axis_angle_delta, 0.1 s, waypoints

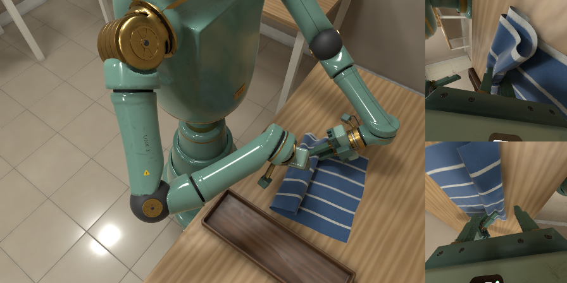R 370 -60 109, 16 46 -88, -95 -17 -26, 76. L 400 45 28, -59 -55 -59, 63 13 -76, 16. Base. Camera 452 -533 878, -33 43 -84, 80 60 0

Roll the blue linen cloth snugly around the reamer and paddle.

right position: -0.1 0.0 0.0; rotation: -0.25 -0.91 0.32 0.5
left position: -0.1 0.1 0.3; rotation: 0.11 0.96 0.26 0.3; gripper: 2.4
base: 0.0 0.0 0.0
